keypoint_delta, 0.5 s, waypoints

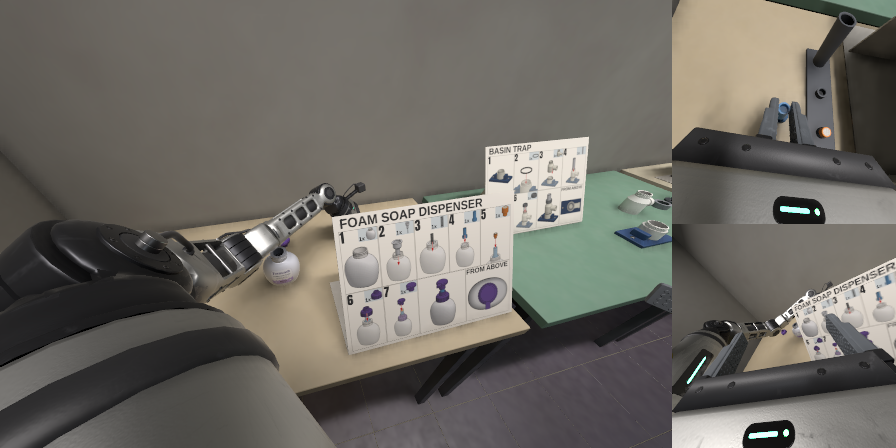R 246 149 72, -64 7 76, 72 40 57, 110. L 115 478 552, 74 67 10, 13 0 -99, 16. Base. Head 43 40. Camera 527, 0 64 77, 100 0 0

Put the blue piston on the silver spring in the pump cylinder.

R501501500 L480460480499500504501500496 B500500501
